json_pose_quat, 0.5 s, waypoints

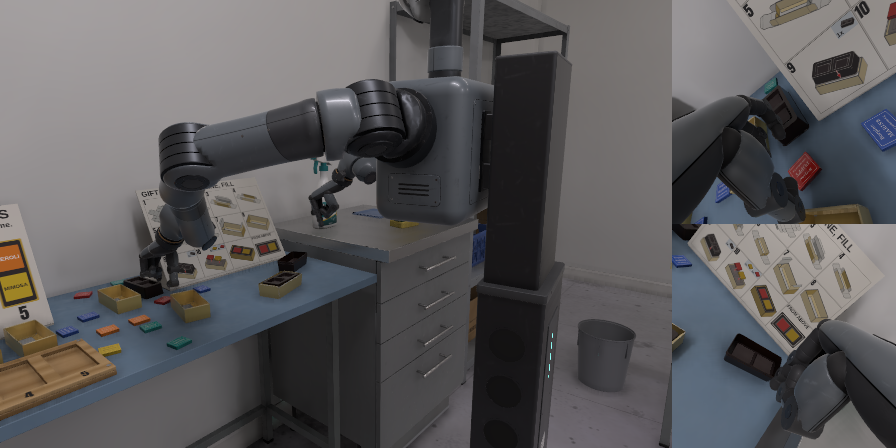R 510 -239 950, 0 0 -100, 99 11 0, 0, tips 23 43 81, 23 47 124, 6 44 75, -13 40 67. L 706 192 847, 4 5 -100, -100 4 -3, 29, tips 17 -15 108, 27 -78 109, 6 -44 75, -13 -40 67. Base. Camera -266 852 1229, 54 -81 -21, -83 -55 -2
{"right": {"position": [0.510, -0.239, 0.950], "rotation": [0.001, -0.666, -0.746, 0.000], "gripper": 0.000, "thumb": [0.023, 0.043, 0.081], "index": [0.023, 0.047, 0.124], "middle": [0.006, 0.044, 0.075], "ring": [-0.013, 0.040, 0.067]}, "left": {"position": [0.706, 0.192, 0.847], "rotation": [0.029, -0.693, 0.721, 0.004], "gripper": 0.029, "thumb": [0.017, -0.015, 0.108], "index": [0.027, -0.078, 0.109], "middle": [0.006, -0.044, 0.075], "ring": [-0.013, -0.040, 0.067]}, "base": [0.000, 0.000, 0.000]}

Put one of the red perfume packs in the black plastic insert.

{"right": {"thumb": [0.023, 0.044, 0.080], "index": [0.023, 0.048, 0.125]}, "left": {"position": [0.709, 0.193, 0.846], "rotation": [0.052, -0.546, 0.836, 0.003], "middle": [0.006, -0.043, 0.074]}}
